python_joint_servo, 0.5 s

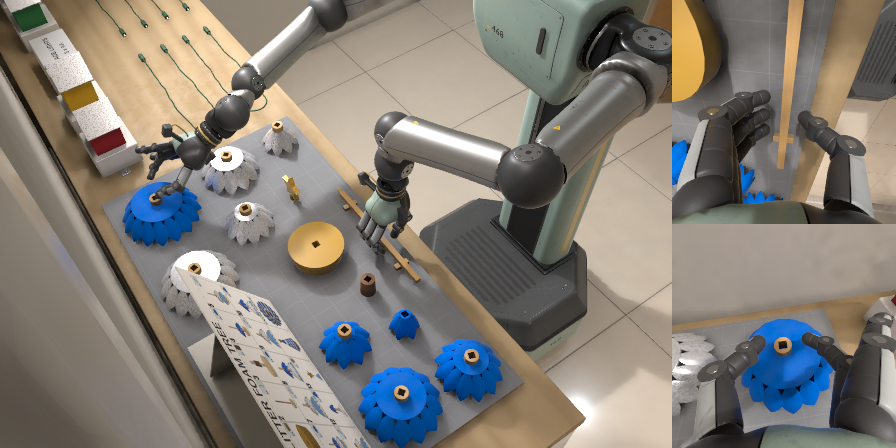R joints 55 37 -58 68 -15 -37 164, 855 -318 112, 86 -9 -50, -10 -99 0, 41, tips 0 -31 145, 23 95 135, 0 29 146, -23 98 133. L joints 92 19 -107 101 -73 -6 172, 497 57 48, 8 1 -100, -100 0 -8, 32, tips 0 26 145, 23 -24 147, 0 -24 147, -23 -24 147. Torso joints 680. Base. Camera 1007 752 1236, -30 -53 -80, -84 54 -5
right.servo_j([0.953, 0.643, -1.006, 1.187, -0.255, -0.647, 2.869])
right.gripper.move(0.041)
right.move_thumb(0.000, -0.031, 0.145)
right.move_index(0.023, 0.095, 0.135)
right.move_middle(0.000, 0.029, 0.146)
right.move_ring(-0.023, 0.098, 0.133)
left.servo_j([1.610, 0.330, -1.867, 1.770, -1.279, -0.105, 3.003])
left.gripper.move(0.032)
left.move_thumb(0.000, 0.026, 0.145)
left.move_index(0.023, -0.024, 0.147)
left.move_middle(0.000, -0.024, 0.147)
left.move_ring(-0.023, -0.024, 0.147)
torso.move(0.680)
base.move(0.000, 0.000, 0.000)

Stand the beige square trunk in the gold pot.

right.servo_j([0.953, 0.644, -1.005, 1.188, -0.257, -0.648, 2.870])
right.gripper.move(0.042)
right.move_thumb(0.000, -0.030, 0.144)
right.move_index(0.023, 0.099, 0.132)
right.move_middle(0.000, 0.029, 0.147)
right.move_ring(-0.023, 0.103, 0.129)
left.servo_j([1.581, 0.328, -1.879, 1.753, -1.259, -0.131, 2.987])
left.gripper.move(0.016)
left.move_thumb(0.000, 0.019, 0.145)
left.move_index(0.023, -0.015, 0.147)
left.move_middle(0.000, -0.015, 0.147)
left.move_ring(-0.023, -0.015, 0.147)
